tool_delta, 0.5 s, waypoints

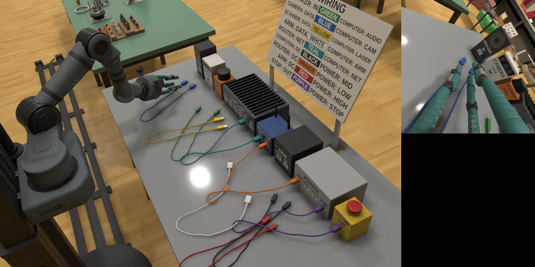R -224 910 1343, 55 42 72, 25 -91 34, 31. Base. Camera 963, -8 67 74, 99 12 0

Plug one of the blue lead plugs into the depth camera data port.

R510496505500500500500 B500499500
